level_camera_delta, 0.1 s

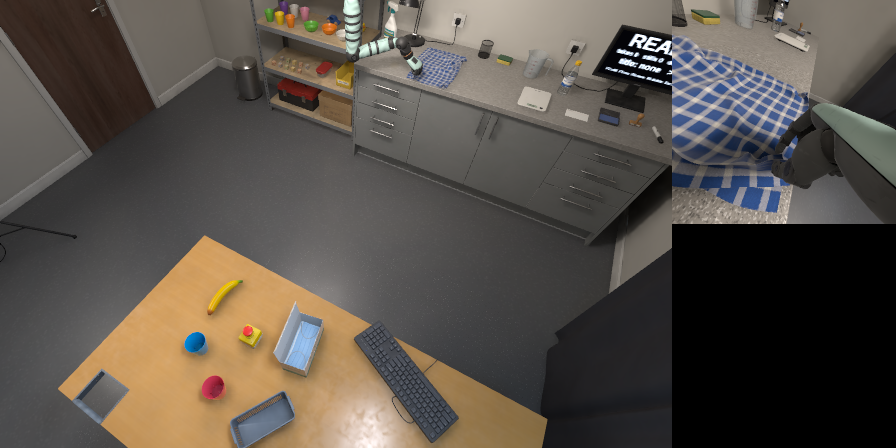R 529 1345 2247, 9 97 23, 84 5 -54, 4, tips 15 33 124, 22 60 125, 5 43 74, -11 40 66, -27 38 59. Base. Camera 1442, 0 80 59, 100 0 0

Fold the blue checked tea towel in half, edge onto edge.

R501486499500500500508t500493500i501506500m500500500r500500500l500500499 B500500500
